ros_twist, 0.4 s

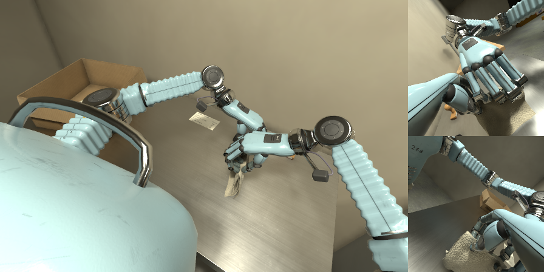R 507 -37 1025, 0 0 -100, -19 98 0, 2, tips 16 79 125, 25 98 127, 7 98 127, -11 95 123, -28 98 107. L 591 -23 1024, -11 -2 -99, -15 99 0, 3, tips 17 -81 125, 25 -100 127, 6 -101 127, -11 -97 122, -28 -100 106. Camera 135 -91 1462, 66 33 -68, 51 -85 9

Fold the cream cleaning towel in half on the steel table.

right_twist: {linear: {x: 0.020, y: -0.106, z: -0.103}, angular: {x: 0.00, y: 0.00, z: 0.00}}
right_gripper: {position: 0.000}
right_thumb: {thumb_x: 0.000, thumb_y: 0.000, thumb_z: 0.000}
right_index: {index_x: 0.000, index_y: 0.000, index_z: 0.000}
right_middle: {middle_x: 0.000, middle_y: 0.000, middle_z: 0.000}
right_ring: {ring_x: 0.000, ring_y: 0.000, ring_z: 0.000}
right_little: {little_x: 0.000, little_y: 0.000, little_z: 0.000}
left_twist: {linear: {x: 0.020, y: -0.103, z: -0.099}, angular: {x: 0.00, y: 0.00, z: 0.00}}
left_gripper: {position: 0.001}
left_thumb: {thumb_x: 0.000, thumb_y: 0.000, thumb_z: 0.000}
left_index: {index_x: 0.000, index_y: 0.000, index_z: 0.000}
left_middle: {middle_x: 0.000, middle_y: 0.000, middle_z: 0.000}
left_ring: {ring_x: 0.000, ring_y: 0.000, ring_z: 0.000}
left_little: {little_x: 0.000, little_y: 0.000, little_z: 0.000}
